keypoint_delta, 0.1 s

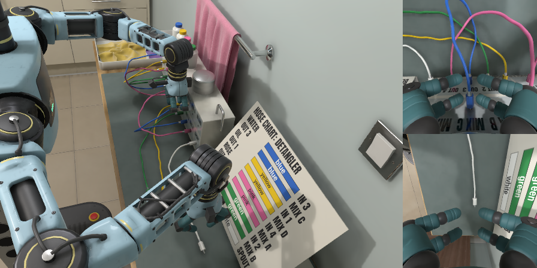R 65 679 385, 0 100 0, 94 0 34, 24, tips 19 -20 109, 19 20 109, -19 20 109, -19 -20 109. L -18 686 823, 0 100 0, -27 0 96, 20, tips 19 18 109, 19 -18 109, -19 -18 109, -19 17 109. Base. Camera 1590, 7 69 72, 99 -10 0

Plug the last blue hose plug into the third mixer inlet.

R500500500t500500500i500501499m500500500r500499499 L497504498509499498507499507t500500500i500500500m500500500r500500500 B500500500
